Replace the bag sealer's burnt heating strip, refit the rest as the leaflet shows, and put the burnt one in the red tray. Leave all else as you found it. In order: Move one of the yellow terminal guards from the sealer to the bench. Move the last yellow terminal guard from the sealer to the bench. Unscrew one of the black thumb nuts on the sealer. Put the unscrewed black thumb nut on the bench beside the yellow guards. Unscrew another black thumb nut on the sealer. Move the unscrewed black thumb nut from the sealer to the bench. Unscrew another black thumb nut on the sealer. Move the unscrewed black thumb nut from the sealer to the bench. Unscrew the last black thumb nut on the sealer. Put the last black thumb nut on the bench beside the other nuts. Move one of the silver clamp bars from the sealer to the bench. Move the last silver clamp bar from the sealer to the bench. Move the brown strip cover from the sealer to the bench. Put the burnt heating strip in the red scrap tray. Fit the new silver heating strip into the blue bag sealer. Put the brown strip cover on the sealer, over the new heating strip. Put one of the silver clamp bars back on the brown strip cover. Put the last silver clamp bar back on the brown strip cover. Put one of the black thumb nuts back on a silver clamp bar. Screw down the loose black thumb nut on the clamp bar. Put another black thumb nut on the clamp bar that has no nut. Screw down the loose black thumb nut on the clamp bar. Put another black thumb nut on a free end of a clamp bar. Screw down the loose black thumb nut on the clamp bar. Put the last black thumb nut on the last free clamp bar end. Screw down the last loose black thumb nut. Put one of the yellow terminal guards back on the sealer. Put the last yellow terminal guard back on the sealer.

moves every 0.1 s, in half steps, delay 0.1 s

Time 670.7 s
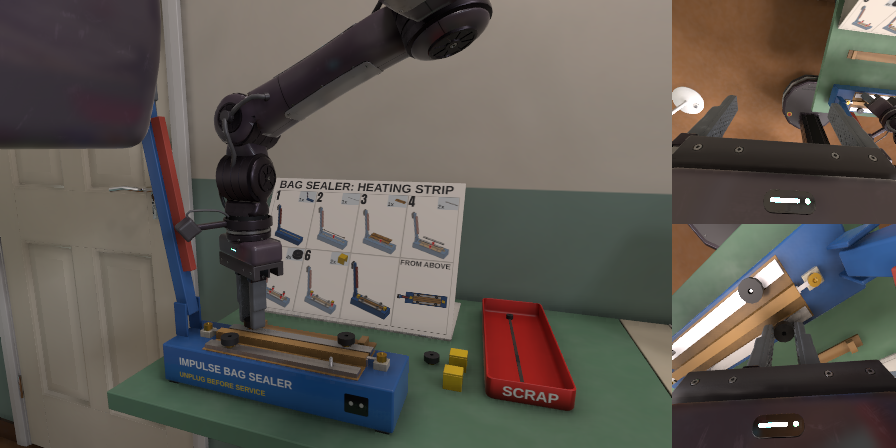C510 R468567401500600500445500584024e527463371 L404488452500600500594500465110e350414400

R501498498502598501500
R501498498500598500500
R501498498500600500500e503516495
R501498498502598501500e500498500
R501498498502598501500e500502500
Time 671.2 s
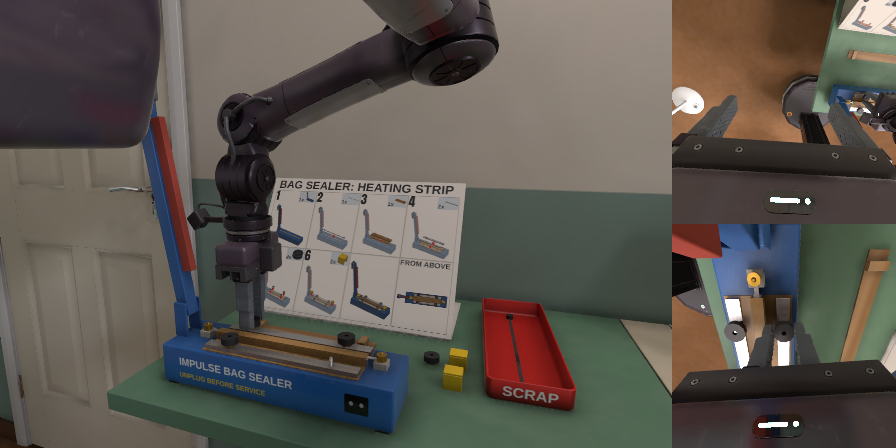C510 R469567401500600501537499593024e529471369 L403488452500600500594500465110e350414400

R501498498500600500500e499498502
R501498498500600500500e499500502
R501498498500598500500e498494504
R501498498502596501500e499498502
R501498498502582501500e502508496
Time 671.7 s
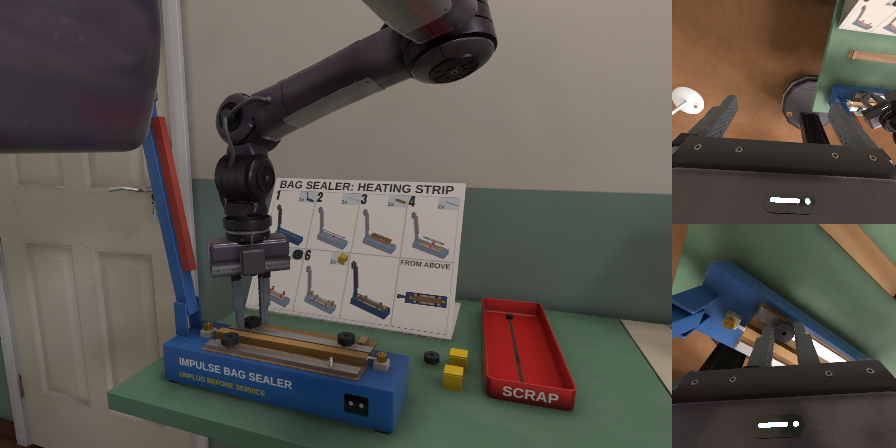C510 R469567401501600500595499532024e528470369 L403488452500600500594500465110e350414400

R501498498500564500500e500514496
R501498498500536500500
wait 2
R501498498500500500515
R501498498500500500508
hold
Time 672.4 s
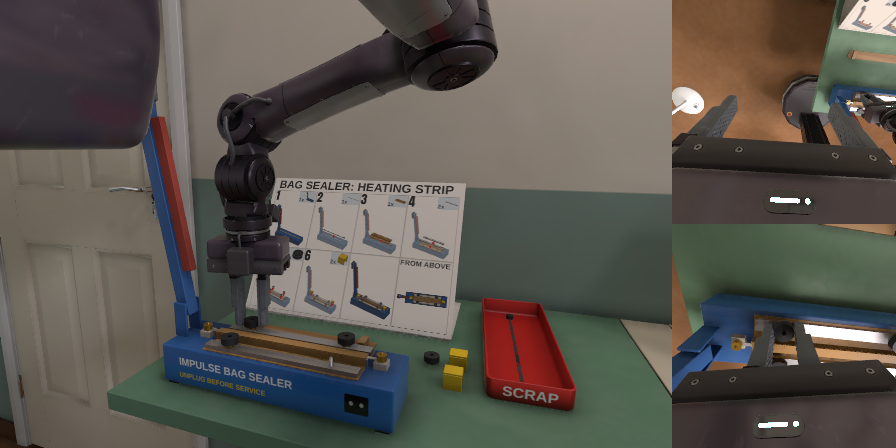C510 R469567401501600500599499484024e529472368 L403488452500600500594500465110e350414400

hold
hold
hold
R502498496502494501500
R502498496502474501500
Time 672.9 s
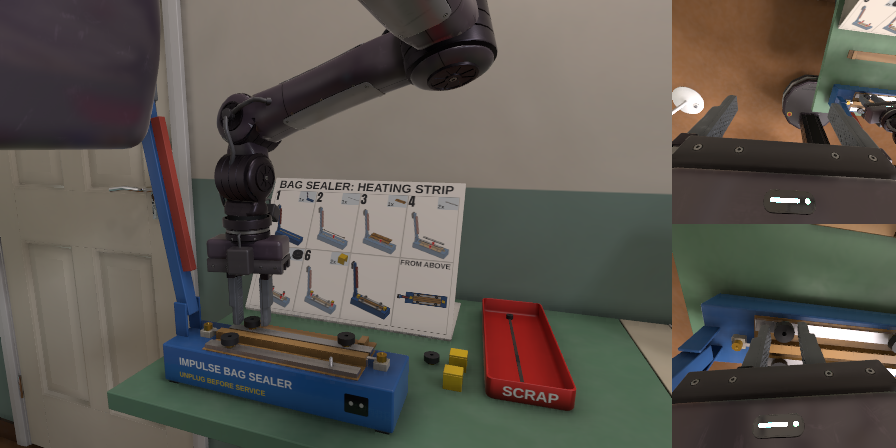C510 R468567401501600500599499485032e529472369 L403488452500600500594500465110e350414400

R502500496500450500500
R500500496500426500500
R499500497500408500500e492474512
R501498498500402500500e492468512
R501498498500402500500e493472510
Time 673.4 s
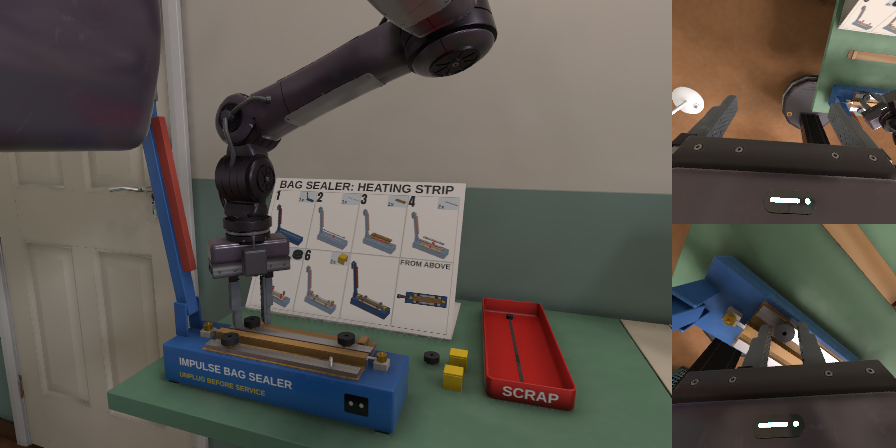C510 R468567401500600501588499548032e528468370 L403489452500600500594500465110e350414400

R502498496500402500500e491474509
R502498496500402500500e488474510
R501498498500400500500e488470510
R499500497500400500500e487474509 Le507506504
R501498498500402500500e488472507 Le505502507
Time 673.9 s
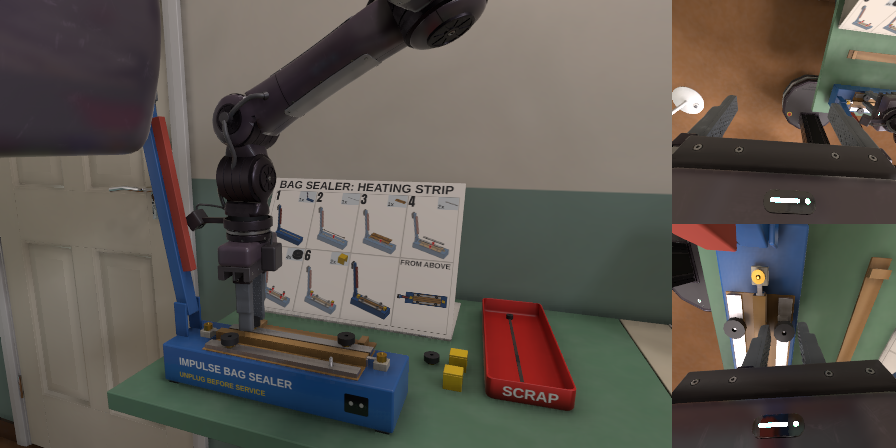C510 R468567401500600500511500599032e526460372 L403489452500600500594500465110e350414400

R502498496500402500500e487472509
R500498496500400500500e485474508
R501500498502402501500e482470509
R501498498500402500500
R501498498500400500500
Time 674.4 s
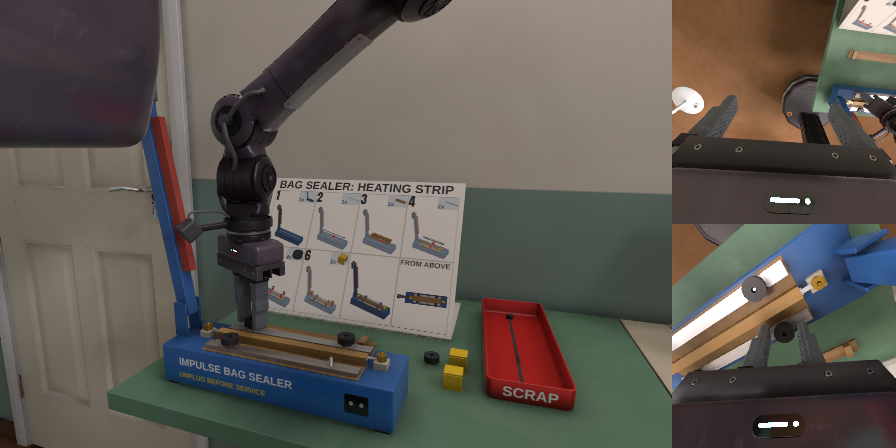C510 R468567401499600500432500574032e522452375 L403489452500600500594500465110e350414401

R500500496499402502500
R501498498499402502500e490486502
R502498496502400501500e493494501
R502498496502402501500e497498501
R503496499500402500500e499502502
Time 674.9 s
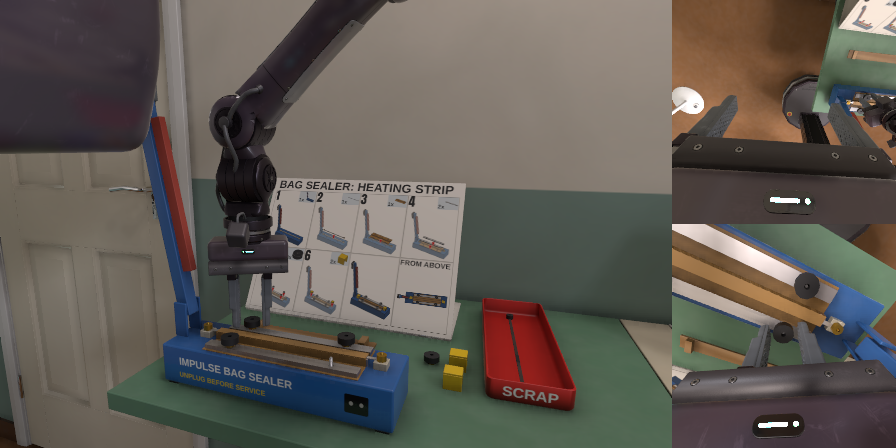C510 R468567401499600499403499477032e518446376 L403488452500600500594500465110e350415400

R501500498500404500500e495502502
R501500498500418500500e497502501
R501498498500438500500e502506501
R501498498500466500500e502504501
hold
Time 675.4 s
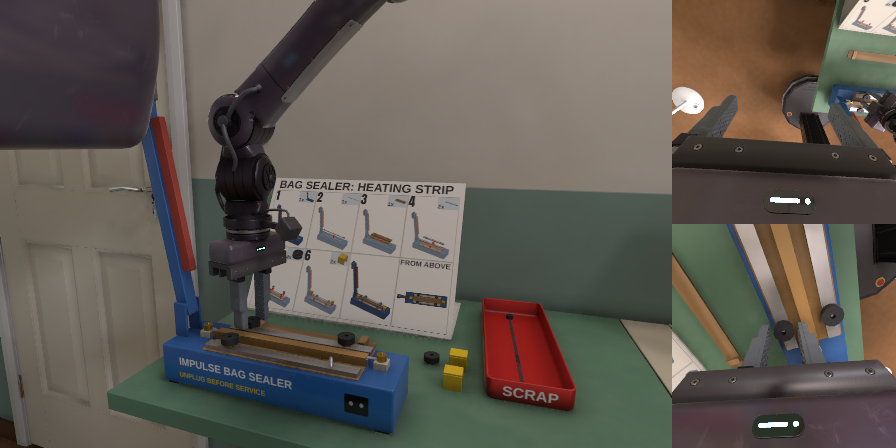C510 R468567401500600499444499417032e517446376 L403488452500600500594500465110e350414400

hold
hold
R501498498502500501496
hold
R502500496500500500500
hold
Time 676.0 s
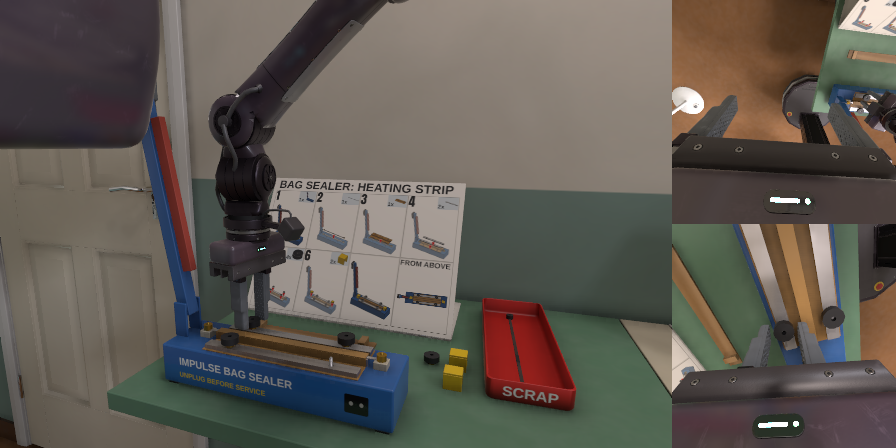C510 R468567401500600499446499416032e518447376 L403488452500600500594500465110e350414401

hold
R501498498500500500496
hold
R501498498500500500496
hold
R501498498500500500496
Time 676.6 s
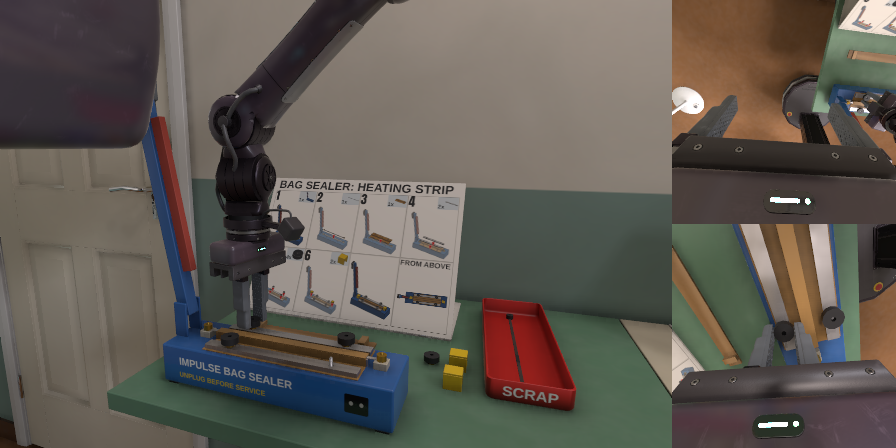C510 R468567401500600499446499416023e517447376 L403488452500600500594500465110e350414401

hold
hold
R502498496502526501500
R502498496502554501500
R502498496500576500500
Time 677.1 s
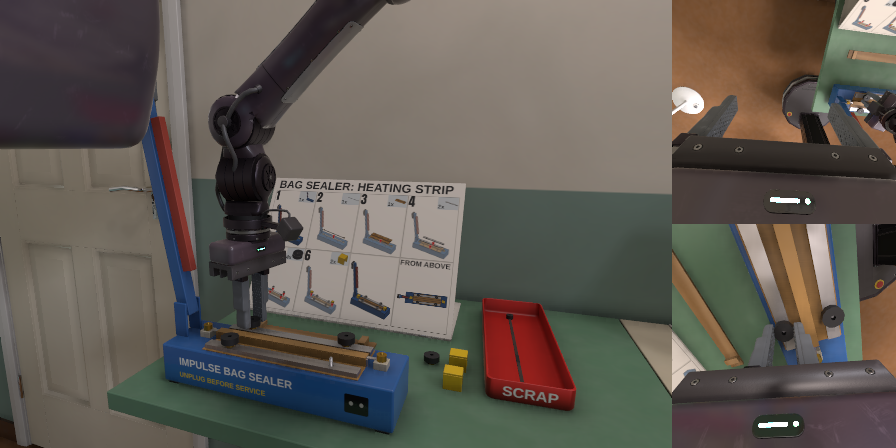C510 R468567401500600499443499418023e518447376 L403488452500600500594500465110e350414401

R500498496500590500500
R500498496500596500500
R500498496500600500500e514528494
R500498496500600500500
R500498496500598500500
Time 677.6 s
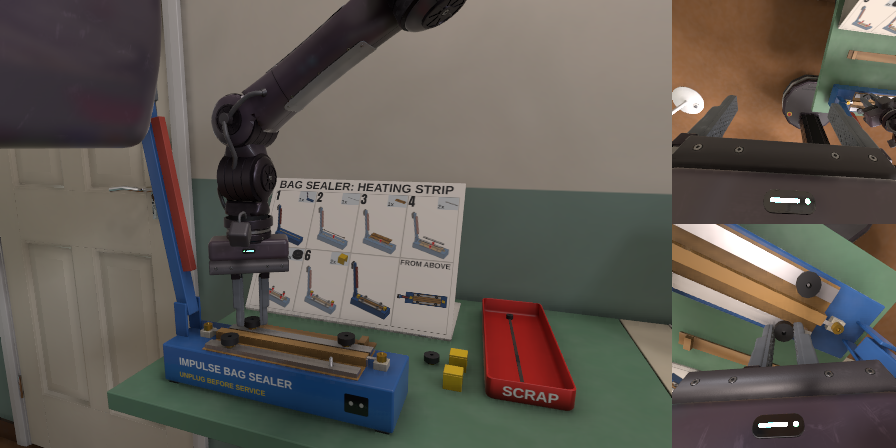C510 R468567401499600500400499494023e524455374 L404488452500600500594500465110e349414401

R500498496500598500500
R500498496499598502500
R500498496499598502500e508526493
R499498497500598500500e504522496
R499498497500598500500e505526494
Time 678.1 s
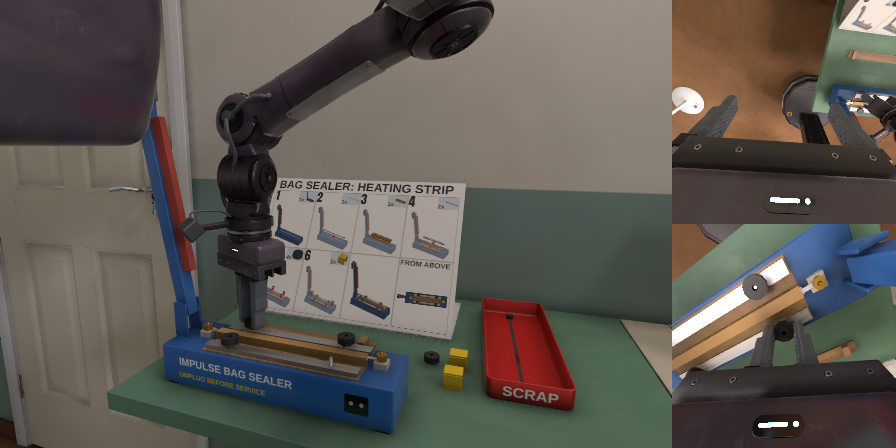C510 R468567401499600500438499578023e527463371 L403489452500600500594500465110e349414401

R499498497500600500500e506528492
R499498497500600500500e504526491
R501498498500598500500e504524493
R501498498500598500500e500506500
R501498498500600500500e500502500
